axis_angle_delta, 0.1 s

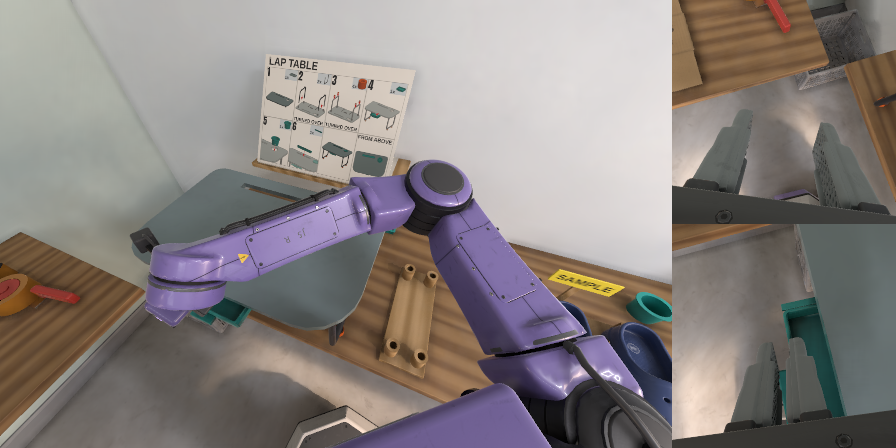R 398 189 261, 37 43 -82, 75 -66 0, 11. L 340 474 401, 52 23 -82, 42 -91 1, 50. Base. Head -16 47. Camera 128 -23 678, 66 -19 -73, -28 -96 0

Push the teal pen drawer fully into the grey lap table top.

right position: -5.5 -0.2 -1.3; rotation: 0.00 0.00 -1.00 17.6
left position: -0.1 0.1 0.0; rotation: -0.34 -0.94 0.03 0.1
base: 0.0 0.0 0.0
